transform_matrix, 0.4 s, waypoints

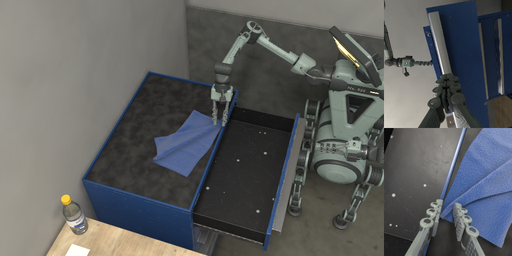R 445 -560 197, 29 3 -96, 10 -99 0, 24. L 401 -129 128, 0 -98 -18, 0 18 -98, 0. Camera 1604 -228 1535, -61 -24 -75, -33 94 -4
right matrix: 0.951 0.104 0.291 0.445 0.099 -0.995 0.032 -0.560 0.293 -0.002 -0.956 0.197; gripper: 0.024
left matrix: -1.000 -0.001 0.002 0.401 -0.002 0.175 -0.984 -0.129 0.000 -0.984 -0.175 0.128; gripper: 0.000

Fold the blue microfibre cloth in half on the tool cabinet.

right matrix: 0.951 0.104 0.292 0.441 0.099 -0.995 0.032 -0.561 0.294 -0.001 -0.956 0.234; gripper: 0.049
left matrix: -1.000 0.000 -0.002 0.401 0.002 0.185 -0.983 -0.129 0.000 -0.983 -0.185 0.128
